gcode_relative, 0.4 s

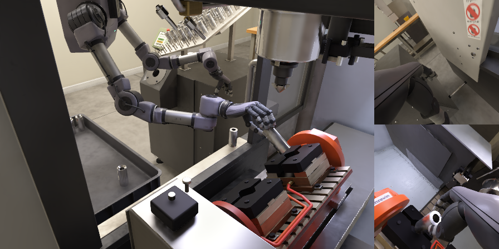R 670 -560 285, 56 -63 -53, 49 -27 83, 32, tips 14 24 124, 23 70 126, 5 71 125, -12 64 122, -32 65 110. L 627 91 114, -8 -12 -99, -83 -54 13, 96, tips 15 12 123, 26 -105 124, 5 -106 125, -16 -106 122, -40 -102 103. Base. Camera 392 -1325 751, 2 86 -50, 100 -3 -1

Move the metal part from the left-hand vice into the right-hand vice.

T1 G91 G1 X-27.1 Y-31.6 Z23.5 A13.3 B4.2 C-4.3 S17.4
T1 M100 (thumb) 0.9 1.1 -0.1
